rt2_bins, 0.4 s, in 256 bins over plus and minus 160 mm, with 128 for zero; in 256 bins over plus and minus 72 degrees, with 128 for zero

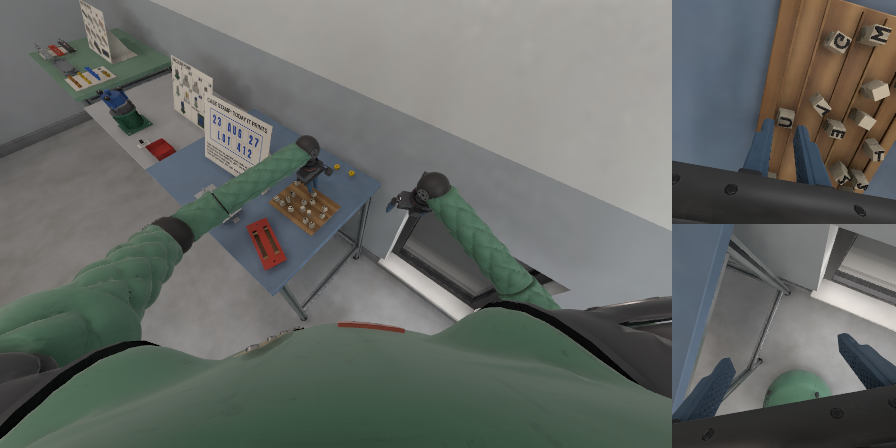R 583 -311 107, 28 8 -96, -18 -97 -14, 110. L 776 26 59, 0 0 -100, -70 71 0, 22. Base. Camera 131 -10 798, 52 -5 -85, -10 -99 0

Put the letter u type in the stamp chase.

0 128 128 128 128 128 128 0 129 130 113 128 128 128 204 128 128 128
